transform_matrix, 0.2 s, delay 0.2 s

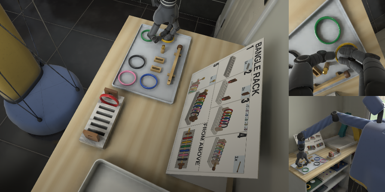R 766 208 24, 0 0 -100, 57 82 0, 7, tips 0 -15 158, 15 15 160, -15 15 160. Base. Camera 900 -469 678, -13 48 -86, 93 36 6
matrix: -0.821 0.571 0.001 0.766 0.571 0.821 -0.002 0.208 -0.002 -0.001 -1.000 0.024; gripper: 0.007; thumb: 0.000 -0.015 0.158; index: 0.015 0.015 0.160; middle: -0.015 0.015 0.160
base: 0.000 0.000 0.000

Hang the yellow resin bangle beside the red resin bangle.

matrix: -0.821 0.571 0.001 0.766 0.571 0.821 -0.003 0.208 -0.002 -0.002 -1.000 0.033; gripper: 0.003; thumb: 0.000 -0.013 0.157; index: 0.015 0.013 0.159; middle: -0.015 0.013 0.160
